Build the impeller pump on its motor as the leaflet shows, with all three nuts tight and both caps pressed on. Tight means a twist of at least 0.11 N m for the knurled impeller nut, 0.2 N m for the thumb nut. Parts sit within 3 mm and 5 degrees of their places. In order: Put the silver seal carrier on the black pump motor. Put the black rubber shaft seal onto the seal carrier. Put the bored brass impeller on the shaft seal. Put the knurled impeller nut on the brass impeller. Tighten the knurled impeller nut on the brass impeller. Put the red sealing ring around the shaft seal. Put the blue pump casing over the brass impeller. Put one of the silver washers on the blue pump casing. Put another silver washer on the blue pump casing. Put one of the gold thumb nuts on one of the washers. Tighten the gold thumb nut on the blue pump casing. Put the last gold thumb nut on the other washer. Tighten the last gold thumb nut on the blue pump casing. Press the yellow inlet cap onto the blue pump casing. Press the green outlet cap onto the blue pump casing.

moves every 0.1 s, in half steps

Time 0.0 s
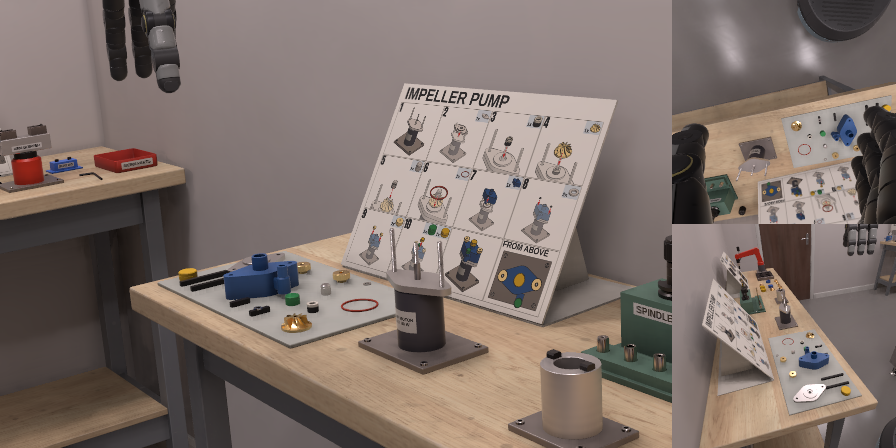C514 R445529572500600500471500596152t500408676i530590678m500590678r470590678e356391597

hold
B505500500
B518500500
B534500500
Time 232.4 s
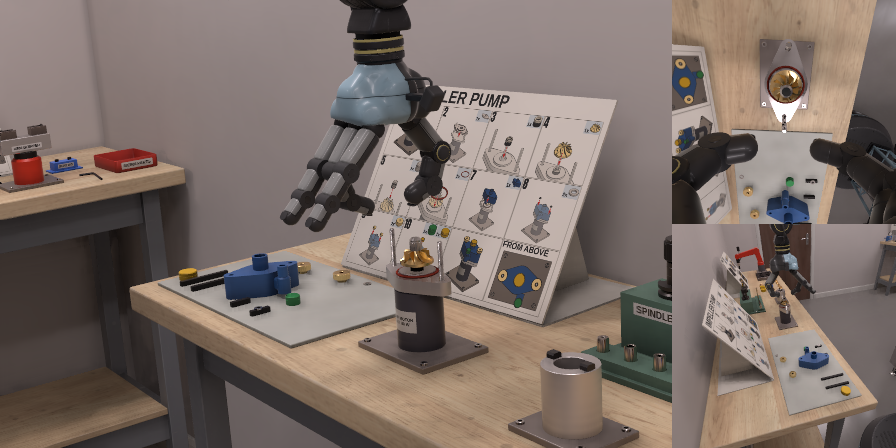C514 R510578581500600500416500446048t500463658i530625657m500535660r470622660e410466541

R495498509
hold
hold
R491500511500492500500t500501499m500498500r500503497
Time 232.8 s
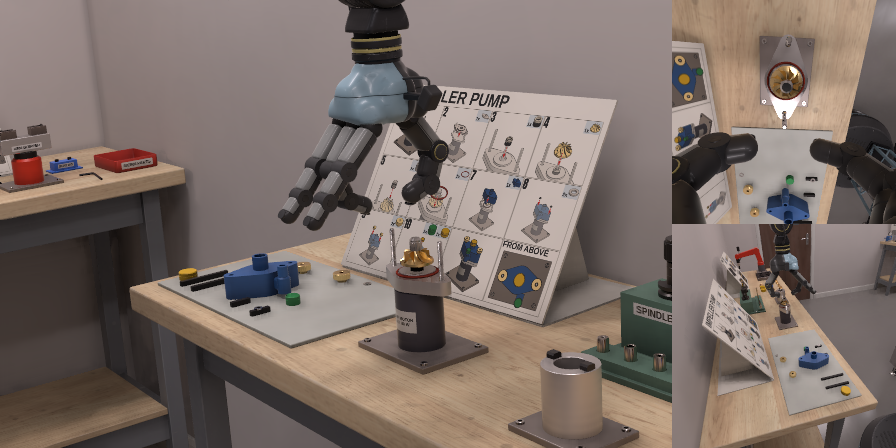C514 R509578582500600500416500446048t500463658i530625657m500535660r470622660e410465541

R482504524500482500500t500505499m500494500
R473506537500472500500t500508499m500491500
R468508541500466500500t500506500m500498500
R464510544500464500500t500504499i500498502m500493498r500502498
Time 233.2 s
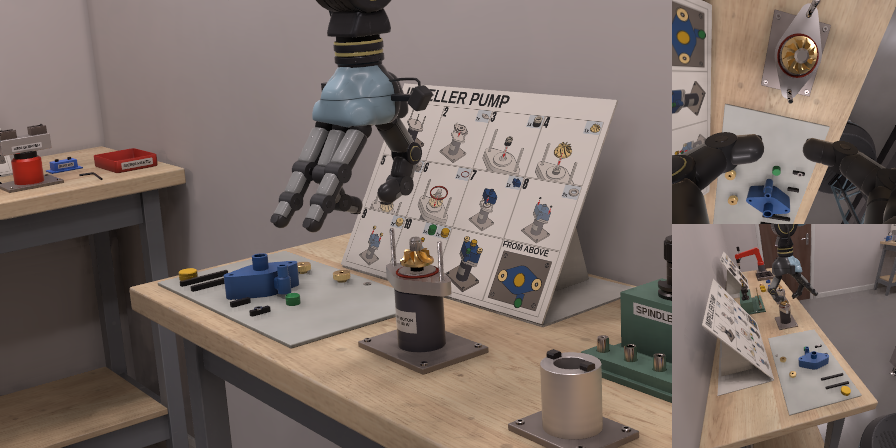C514 R503579589500600500429500429036t500469657i530625657m500529660r470621660e409465541

R464510544500464500500t500501500i500499500m500499500r500504497
R464510546500464500500t500503501m500496501
R464510546500464502500t500503501i500501499e498508496
R464510546500464502500t500501500m500499500
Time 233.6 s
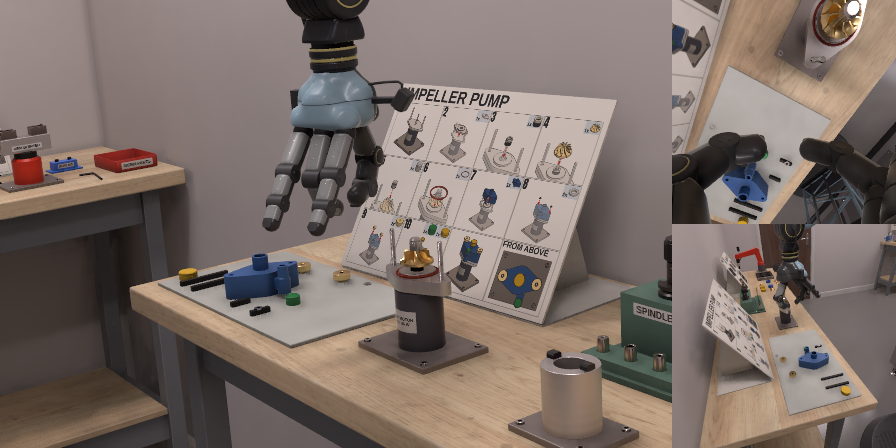C514 R496581599500600500451500413029t500472658i530621661m500525660r470624657e408465541

R464510546502464500500t500506498i500502498m500490496r500497503
R467508548502464500500t500501500i500503497m500499500r500500499
R465510548500464502500t500501500m500498500r500500499
R464510546500464500500i500505496m500504502r500502498
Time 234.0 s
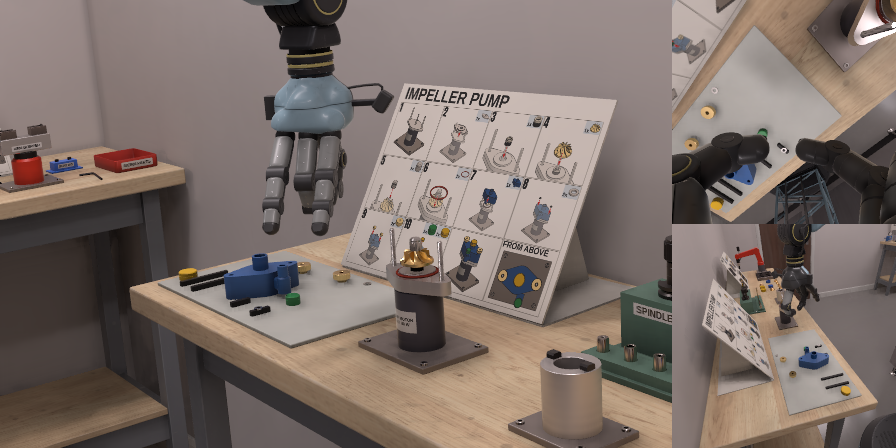C514 R489584609500600500476500403024t500474658i530621661m500521659r470623658e409465541

R462510544500464500500
R462508544500464500500
R466508546500464502500e508510503
R469508547500466502500
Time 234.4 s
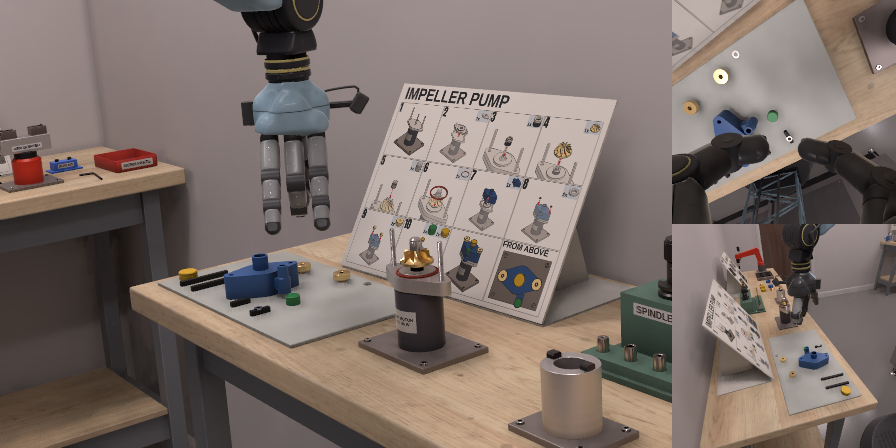C514 R481585618500600500502500400026t500474658i530625657m500524660r470625657e410465542

R466508546502464500500
R465506548502464500500
R463508548500464502500
R462512546500464500500
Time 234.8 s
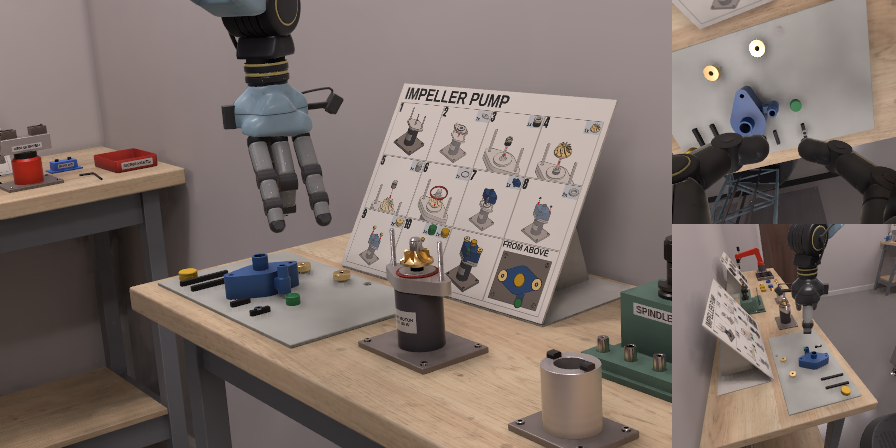C514 R474587628500600500528500404026t500474658i530625657m500524660r470625657e412466544

R464516544500466500500e517514506
R466524542500478500500
R470534541500490502500
R475546535
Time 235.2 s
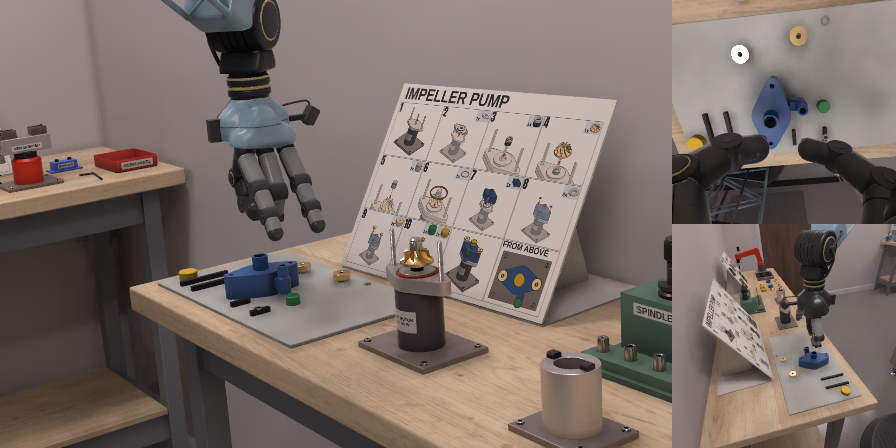C514 R467593637500600500542500409026t500474658i530625657m500524660r470625657e417469546

R478548526
R487542513
R497530506e508526499
R500516500
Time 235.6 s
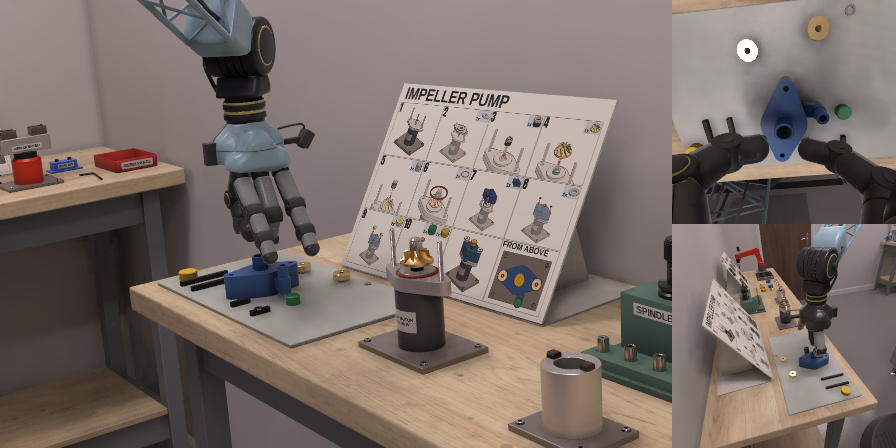C514 R465601639500600500542500409026t500474658i530625657m500524660r470625657e421475548

hold
hold
hold
R502508502
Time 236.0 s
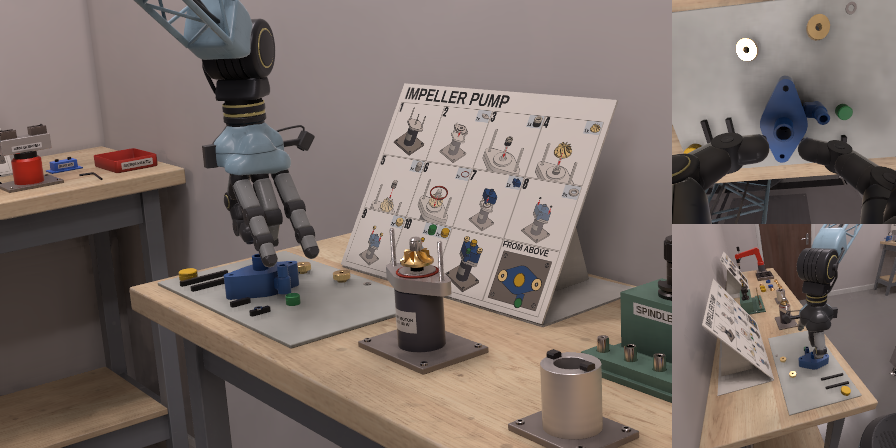C514 R464601639500600500541500409026t500474658i530625657m500524660r470625657e421476548

R502516502
R502522502
R502520502
hold
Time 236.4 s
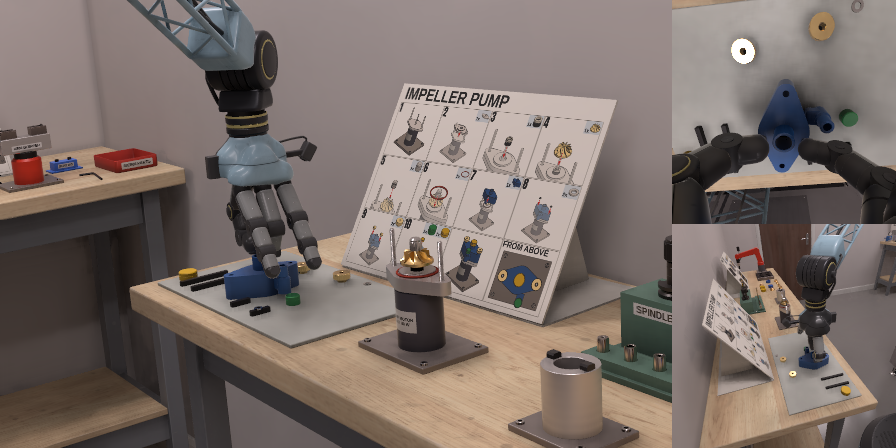C514 R465606639499600500541500409026t500474658i530625657m500524660r470625657e423478549

hold
hold
hold
R498502500t500503500m500498500
R498502498t500502500m500498499
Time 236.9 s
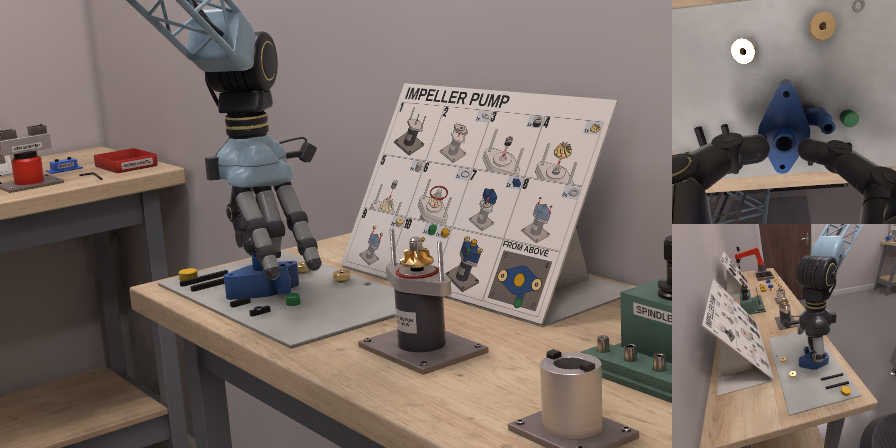C514 R465606639500600500541500409025t500475658i530625657m500523660r470625657e423479549

Rt500506498i500497503m500492496r500496504
Rt500502500i500499500m500498500r500500501
Rt500503499i500499501m500495499r500498502
Rt500499501i500502498m500502502r500501499
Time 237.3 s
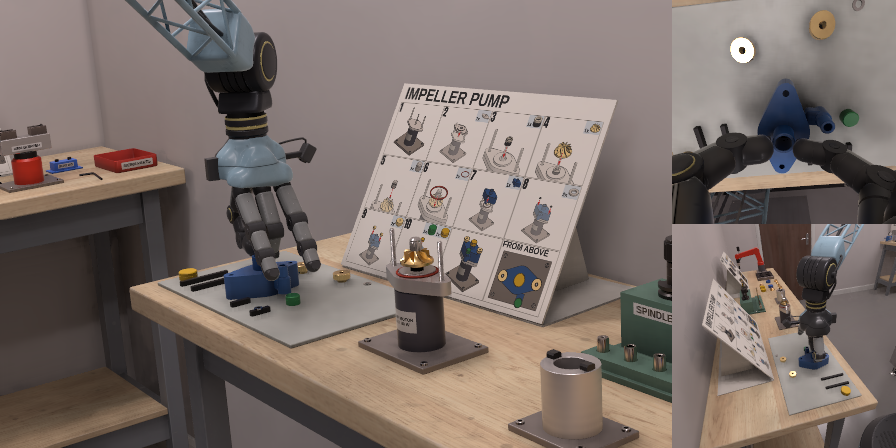C514 R465606639500600500541500409017t500478657i530624658m500518659r470623659e422479549

Rt500499500i500501499m500499500
Rt500503499i500497502m500495499r500499501
Rt500506497i500495504m500490496r500495504
Rt500507497i500494505m500489495r500492507
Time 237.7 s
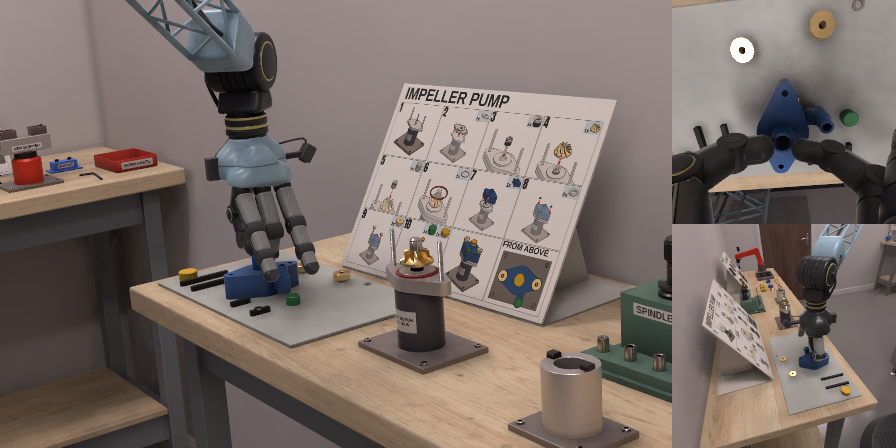C514 R465606639500600500541500409015t500478657i530616664m500517659r470619662e422479549

Rt500508497i500494504m500488495r500492507
Ri500495503r500492506
Ri500496503r500493505
Rm500488494
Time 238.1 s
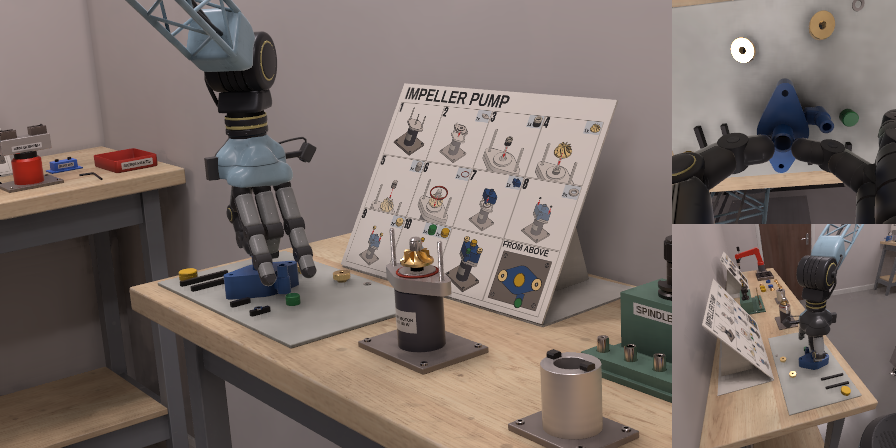C514 R465606639500600500541500409015t500479658i530606671m500517660r470608670e422478549

Rr500499500
hold
hold
R500498500
R500496502
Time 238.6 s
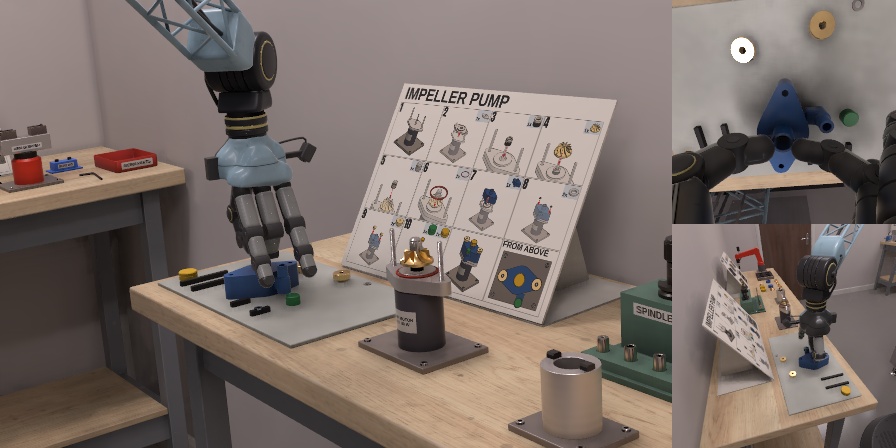C514 R465606639500600500541500409015t500479658i530609670m500517660r470602674e422478549

R500492502
R500486500t500509496i500499500m500487493
R498484500
R500486500
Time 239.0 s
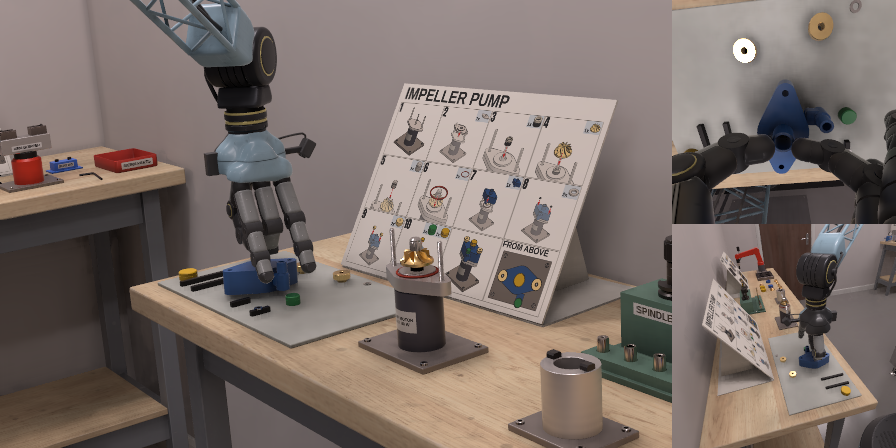C514 R465604639500600500541500409015t500479658i530607671m500517660r470602674e422477549

R500488502i500495503m500486493
R500490500i500493504r500506496
hold
hold
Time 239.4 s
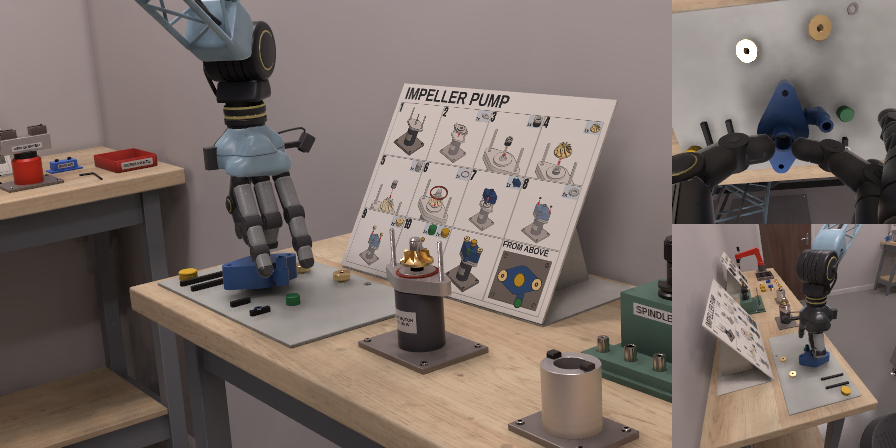C514 R465602639500600500541500409015t500479659i530601674m500517661r470603674e422476549

Ri500497501
hold
R500496500i500497501
R500486500i500496501
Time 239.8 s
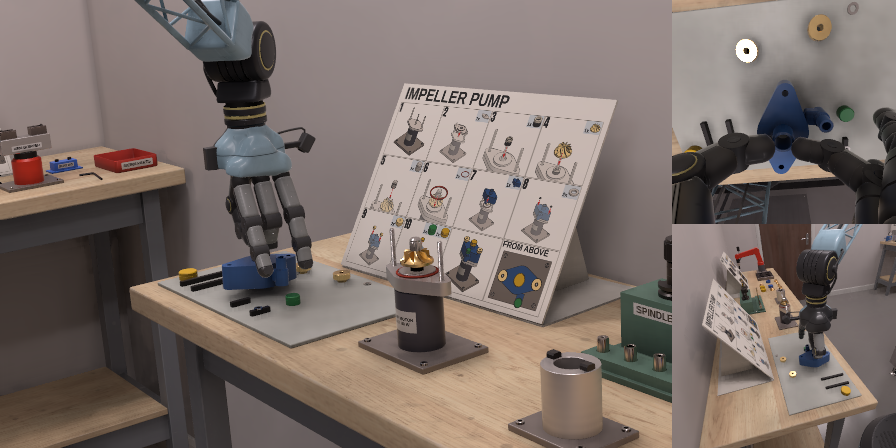C514 R465602639500600500541500409015t500479659i530598675m500517661r470603673e422476549

R500472500e491488495
R500460500
R502454498
R509456491500508500500
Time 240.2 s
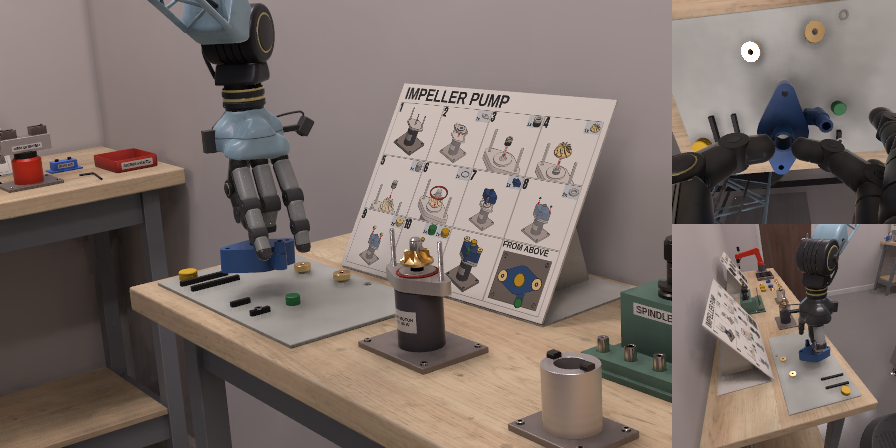C514 R465595639500600500541500409015t500479659i530594676m500517661r470603673e419471548

R512462483500518500500
R518470474500524500500
R521474470500526500500
R523474470500528500500
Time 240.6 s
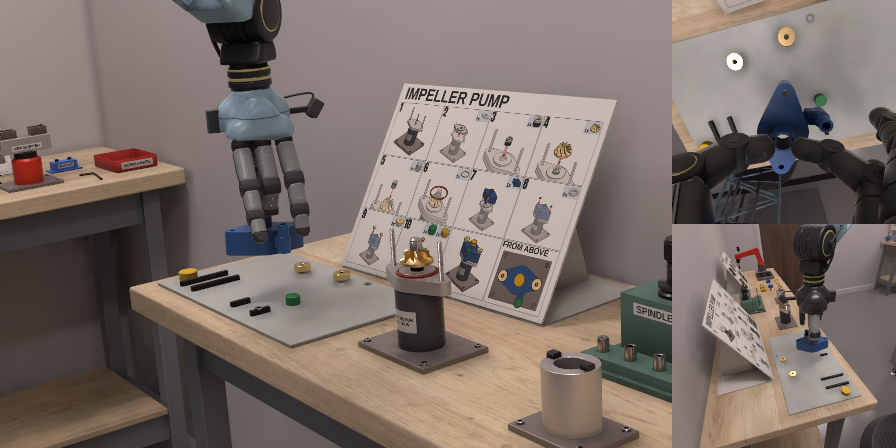C514 R468588634500600500527500404015t500479659i530594676m500517661r470603673e415466546

R523474470500528500500e481490488
R525472469500528500500
R525472469500528500500
R525472471500528500500
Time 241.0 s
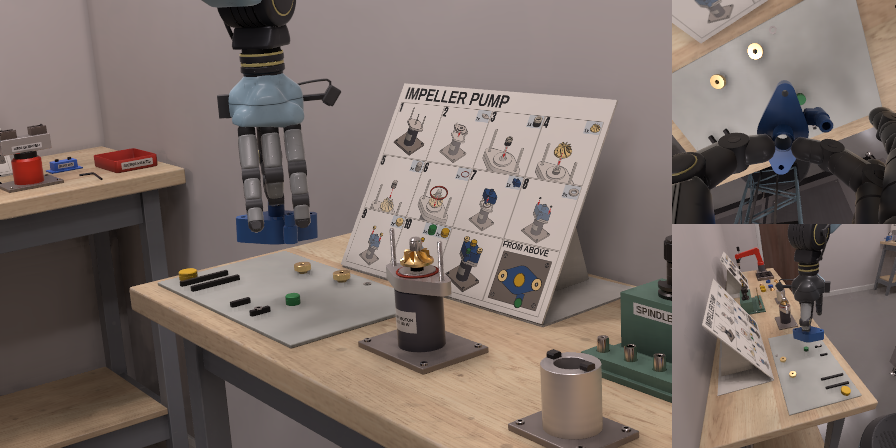C514 R474583628500600500506500400015t500479659i530594676m500517661r470603673e412464544

R523474472500528500500
R521474470500526500500
R523474470498526498500
R523474470498528498500
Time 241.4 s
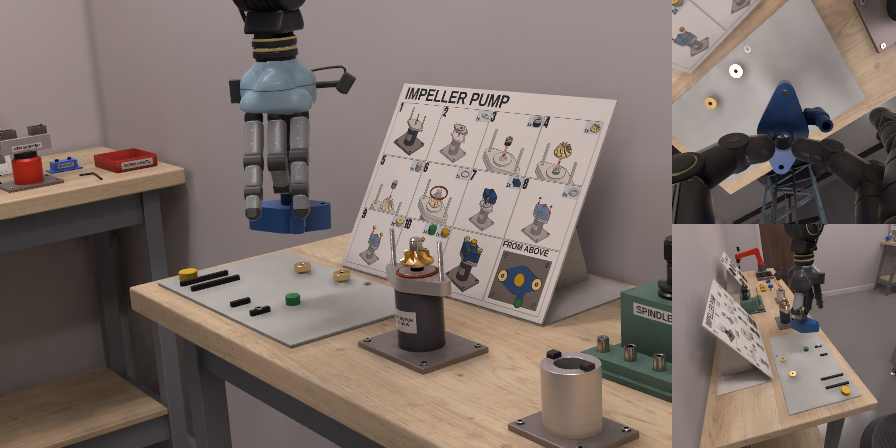C514 R479578622500600500486500401015t500479659i530594676m500517661r470603673e409460543

R523474472500528500500e487490495
R523474470500528500500
R523476470500528500500
R523474472500528500500
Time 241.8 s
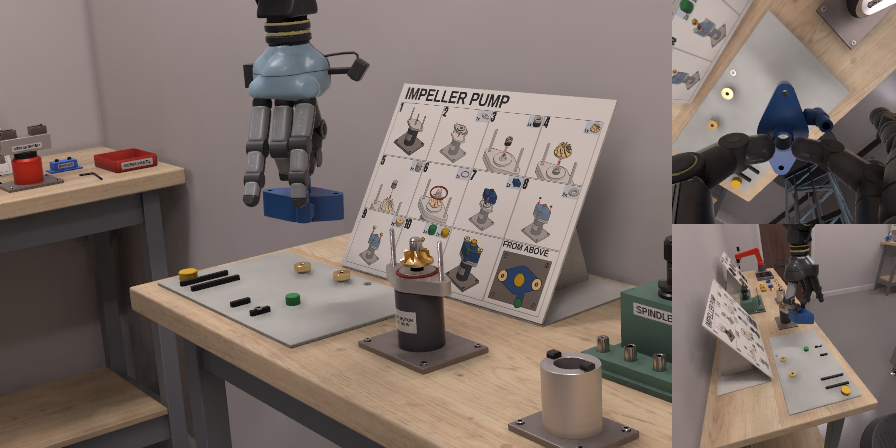C514 R484573615500600500465500406015t500479659i530594676m500517661r470603673e406457542

R521474472500528500500
R523472470498528500500
R523474470498526500500
R523476470500526500500
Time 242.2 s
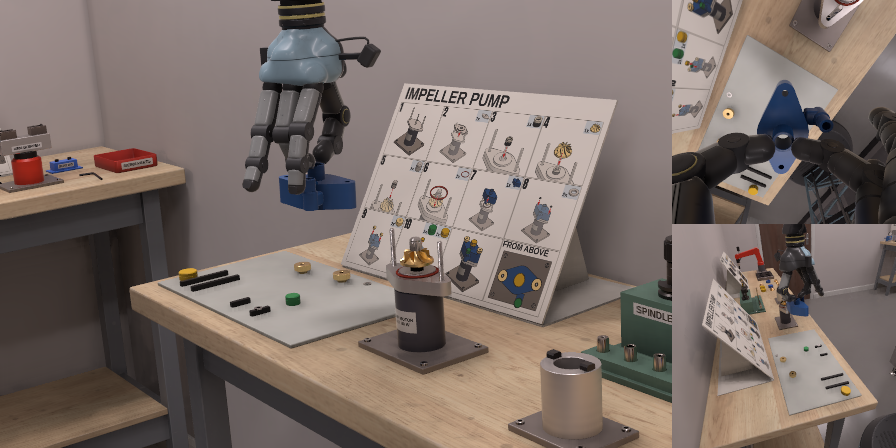C514 R489568609500600500447500415015t500479659i530594676m500517661r470603673e405454543

R525482465500524500500
R526488459500520500500
R528492459500514498500e497510492
R528494459500512498500
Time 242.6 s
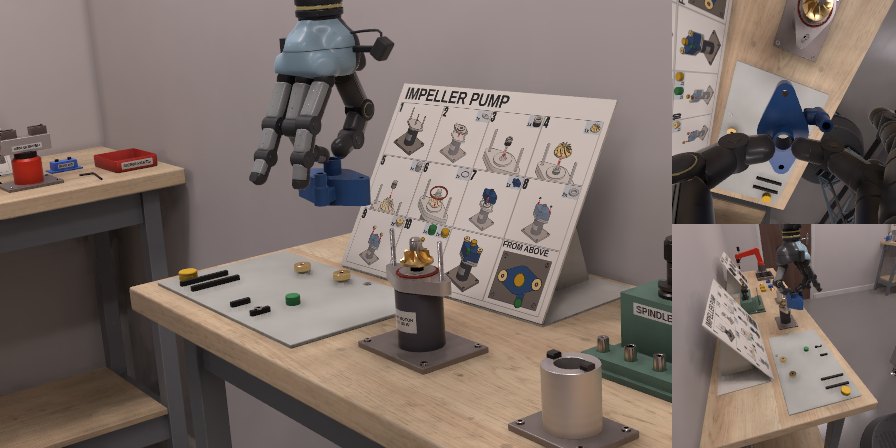C514 R494565601500600500435500424015t500479659i530594676m500517661r470603673e404454542

R528496459500512500500
R528498461498510500500
R528498463498510500500
R530498461500512500500
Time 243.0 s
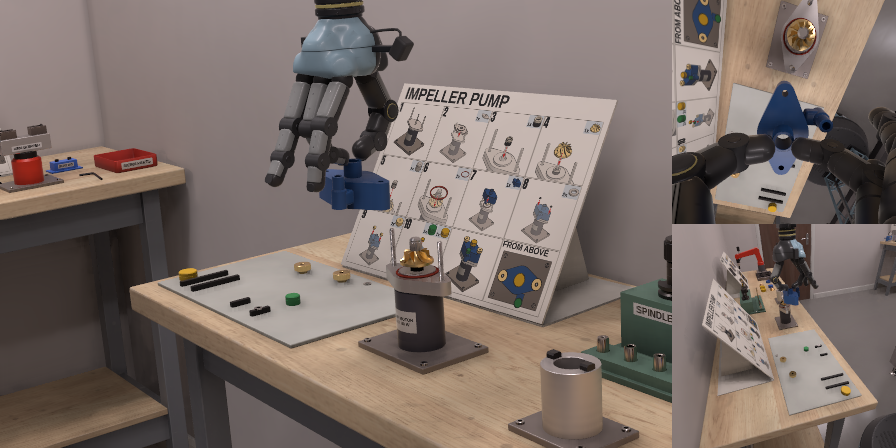C514 R500565593500600500429500429015t500479659i530594676m500517661r470603673e404456542

R530498459500512498500
R530498459498512498500
R530498461498512500500
R530498461500510500500
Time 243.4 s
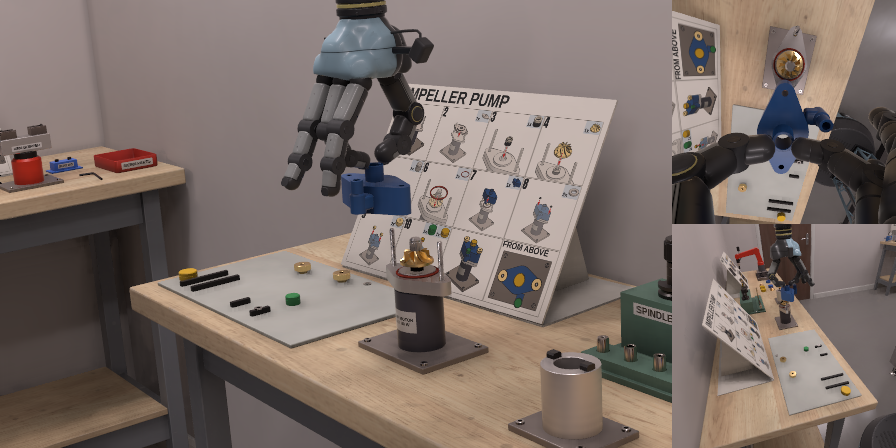C514 R507565584500600500423500436015t500479659i530594676m500517661r470603673e406459542

R530498459500510498500
R530498457500512498500
R530498459500512500500
R527504463498510500500
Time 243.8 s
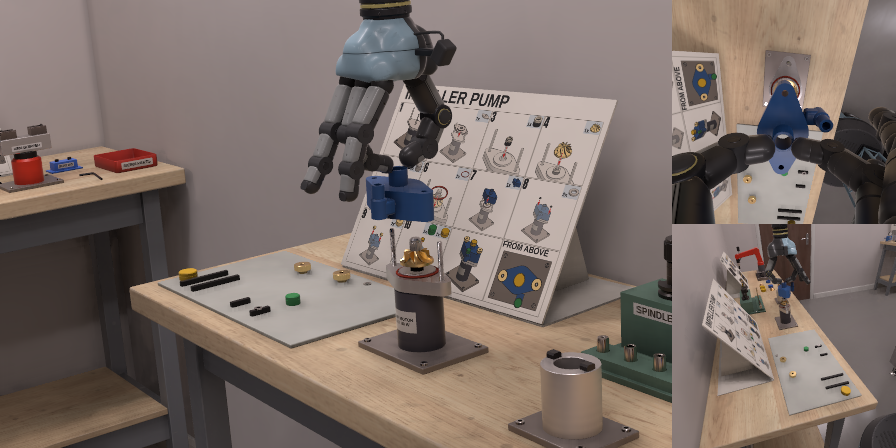C514 R513565575500600501418500442015t500479659i530594676m500517661r470603673e408462542

R523510468498508498500
R512514481
R505514493500502500500
R502508500
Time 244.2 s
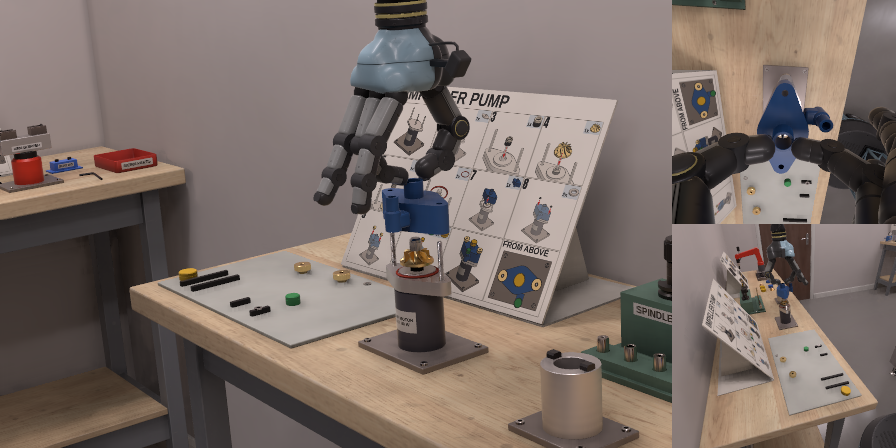C514 R517568571500600500416500446015t500479659i530594676m500517661r470603673e410465542

hold
hold
hold
hold
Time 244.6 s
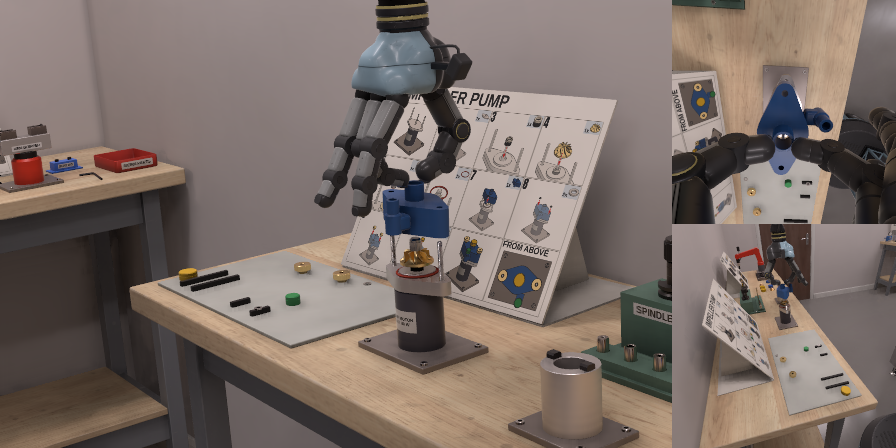C514 R517568571500600500416500446015t500479659i530594676m500517661r470603673e410465542

R498498500
R498500500498500498500
R498500500496500498500
R496500500496500500500
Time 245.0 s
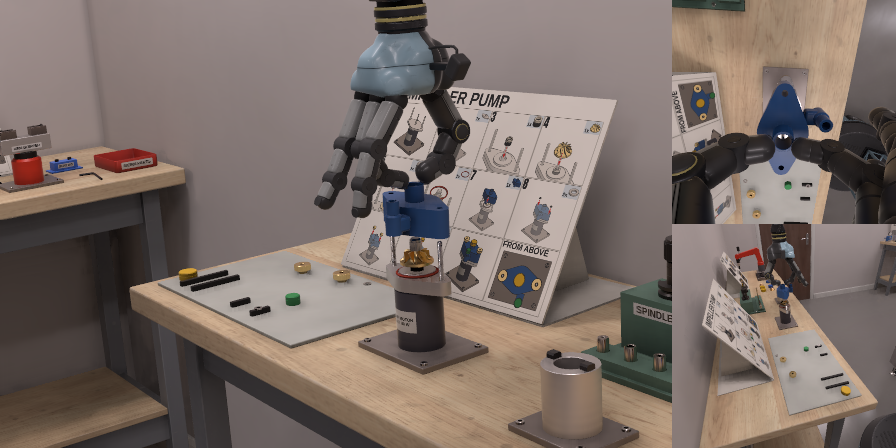C514 R517569571501600499416500446015t500479659i530594676m500517661r470603673e410464542

R496500502496500500500
R496502502496500500500
R498500502496500498500
hold
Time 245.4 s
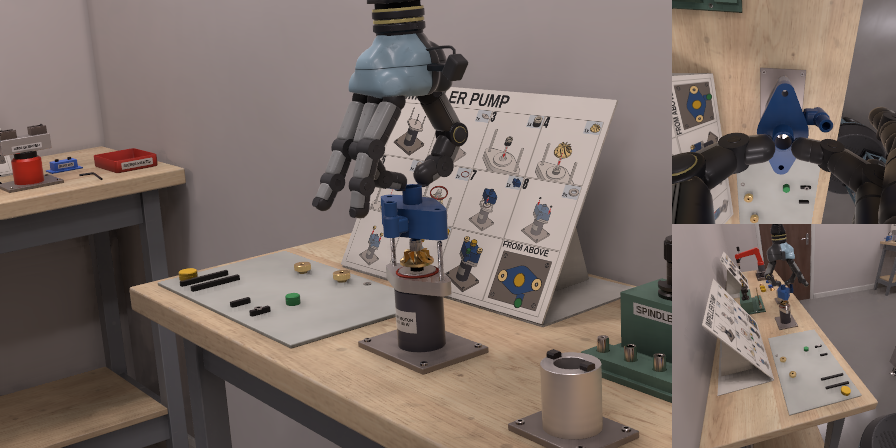C514 R516570571501600496416498446015t500479659i530594676m500517661r470603673e410463543

R500498500498500500500t500508496m500486491
hold
hold
R498496500
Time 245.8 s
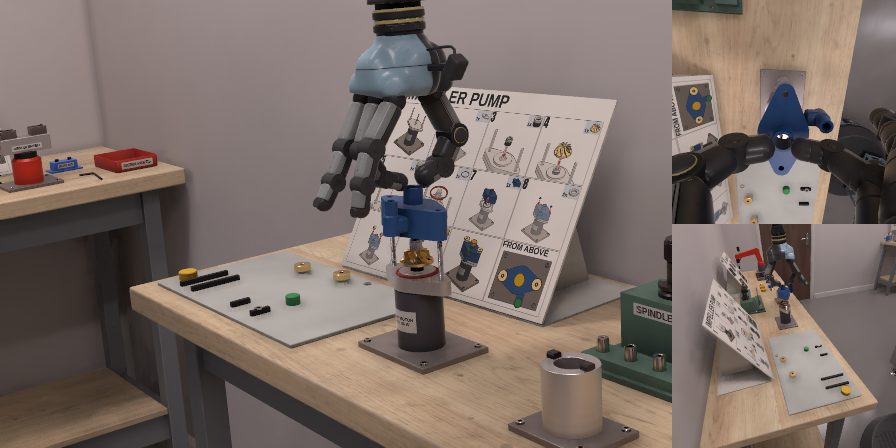C514 R516570571501600495416498446015t500479659i530594676m500517660r470603673e411463543

hold
hold
hold
R500498500502500498500
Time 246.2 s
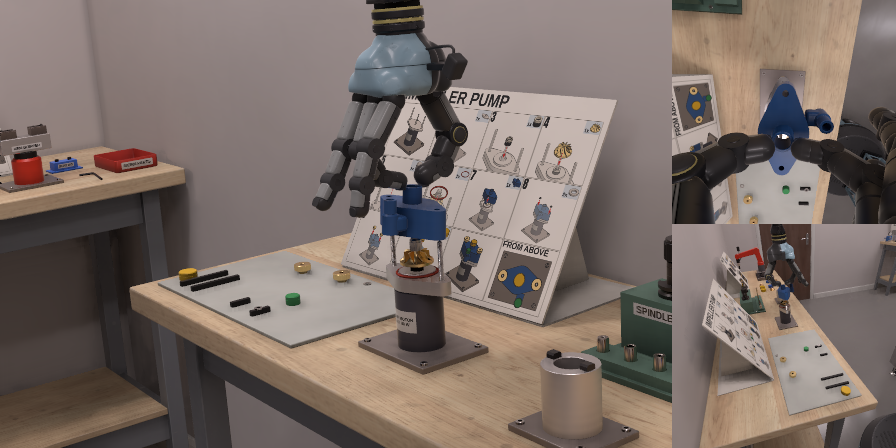C514 R516569571501600495416498446014t500479659i530594676m500517660r470603673e410463543

hold
R498498498502500496500
R500496500502500496500e489506489
R500496498502500496500
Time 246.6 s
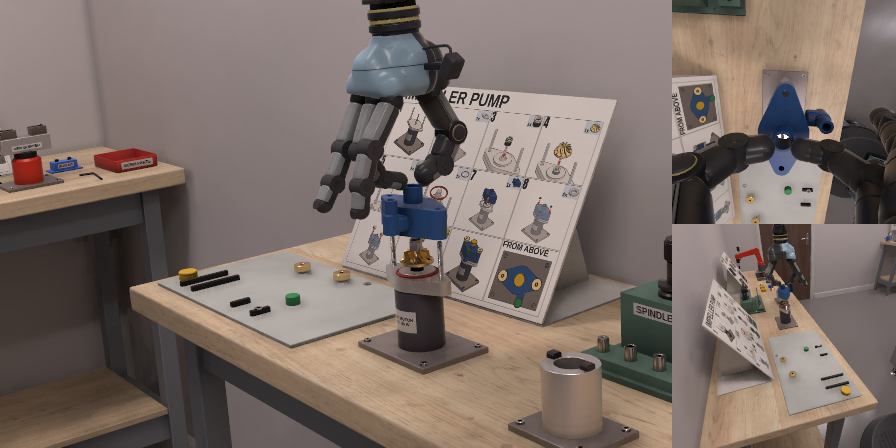C514 R516569571504600497416501446014t500479659i530594676m500517660r470603673e409463542

R500498498502500498500
hold
hold
hold
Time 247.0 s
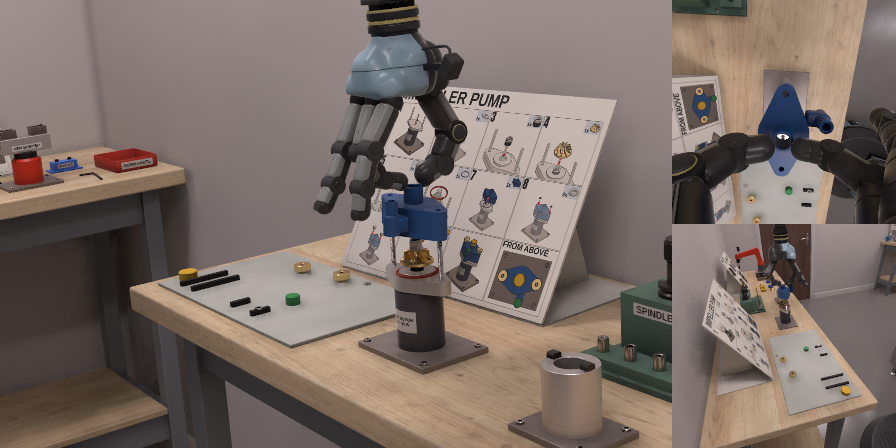C514 R516569570504600497416502446014t500479659i530594676m500517660r470603673e408464541

R500498502
R502498502
hold
hold
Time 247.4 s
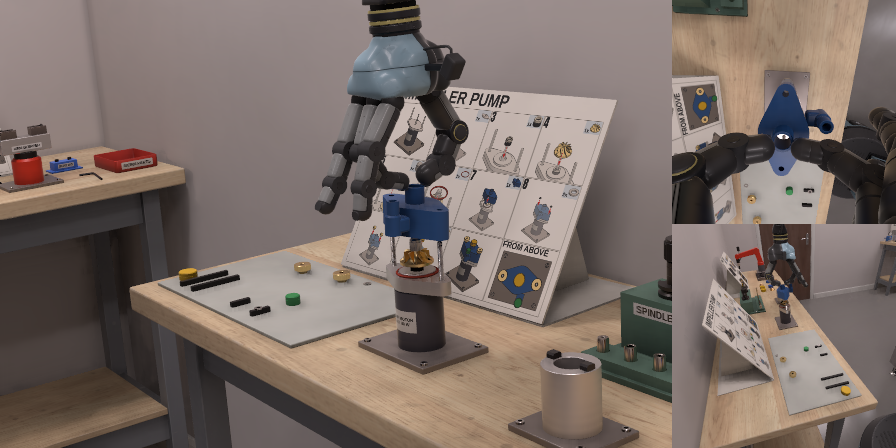C514 R517569571504600497416502446014t500479659i530594676m500517660r470603673e408464541

R500498500
hold
hold
R500500500t500509494m500487493
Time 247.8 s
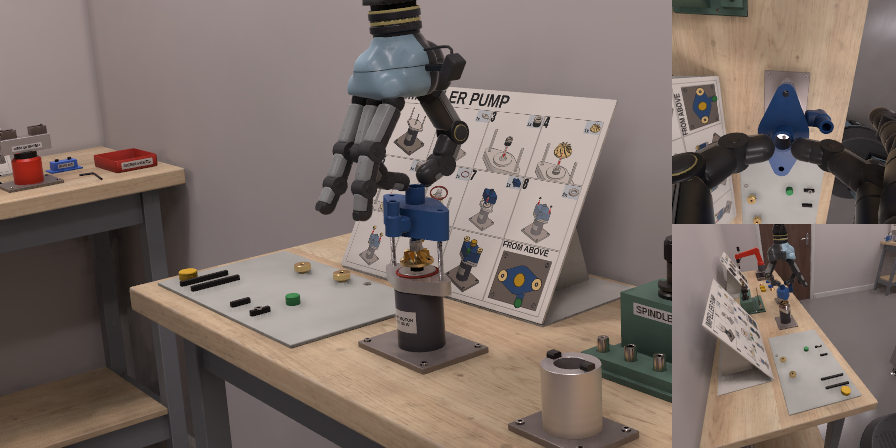C514 R517570571504600497416502446014t500479659i530594676m500517660r470603673e408464541

hold
R500500500
R498500500
R498502500
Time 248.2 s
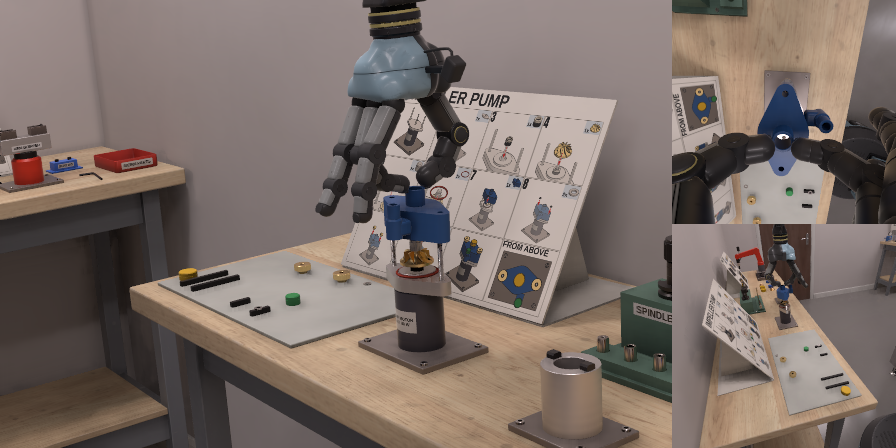C514 R517570571504600497416502446015t500479659i530594676m500517660r470603673e408464541

R498504500
R500504500
R500504500
hold
R500506500
R500508500
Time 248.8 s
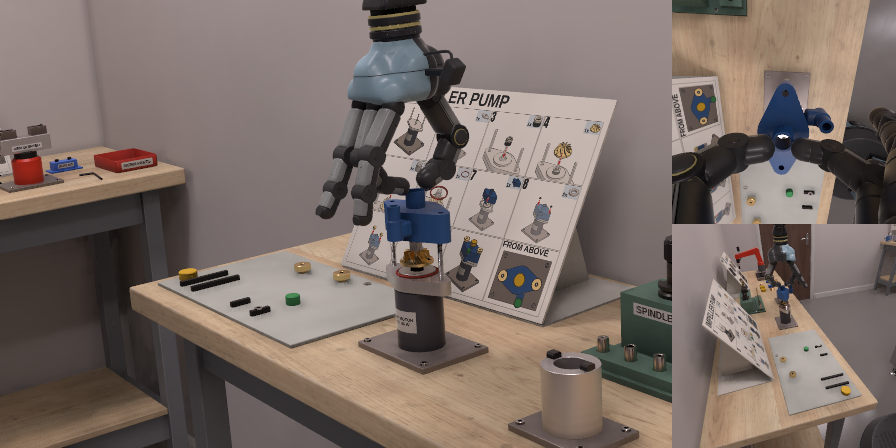C514 R517571571504600497416502446015t500479658i530594676m500517660r470603673e409465541

hold
R500508500
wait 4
R500506500
R500504500
R500502500
R498500500
hold
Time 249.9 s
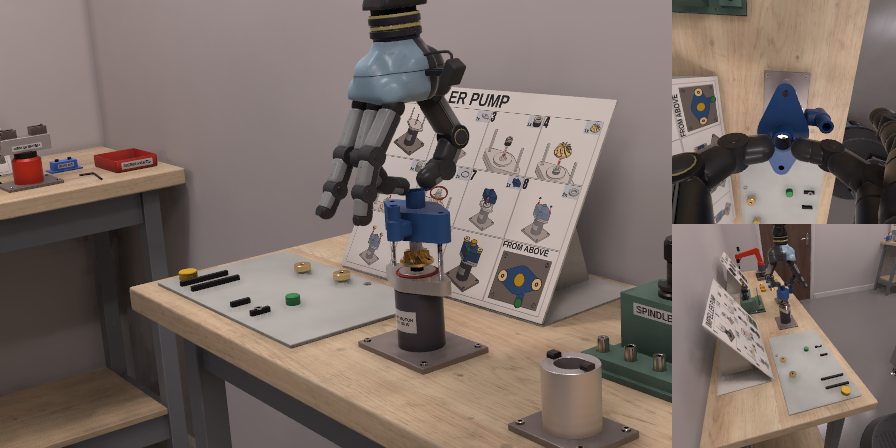C514 R517571570504600497416502446015t500479658i530594676m500517660r470603673e409465541

R498500500
R496500500
hold
R496500502
hold
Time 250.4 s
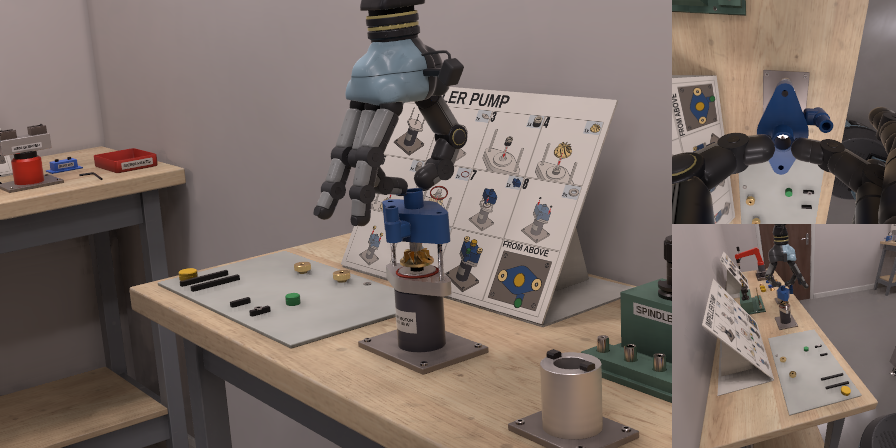C514 R516571571504600497416502446015t500479658i530594676m500517660r470603673e408465541

hold
hold
hold
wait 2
R500500502
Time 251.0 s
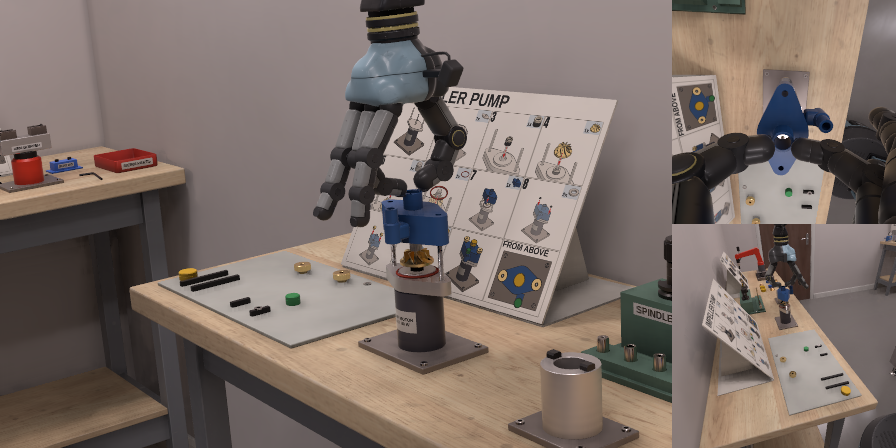C514 R516571571504600497416502446015t500479658i530594676m500517660r470603673e408465541

hold
R500502502
hold
R498502502
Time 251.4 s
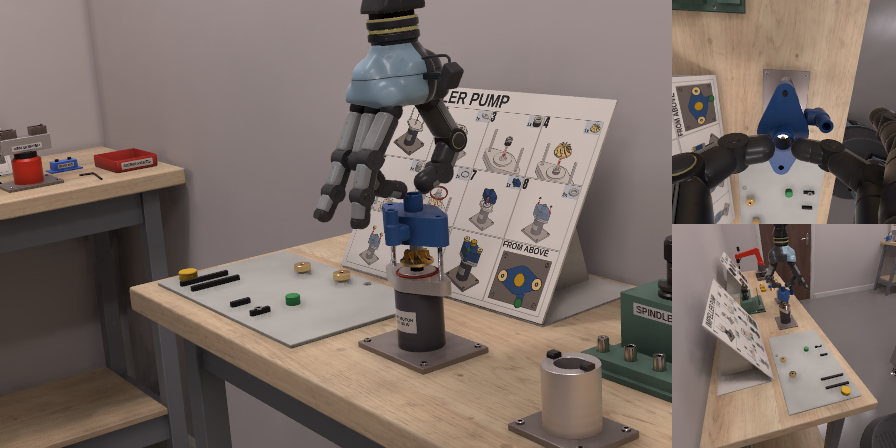C514 R516572571504600497416502446015t500479658i530594676m500517660r470603673e408465541

R498502502
R500502502
R500502500
R500502500
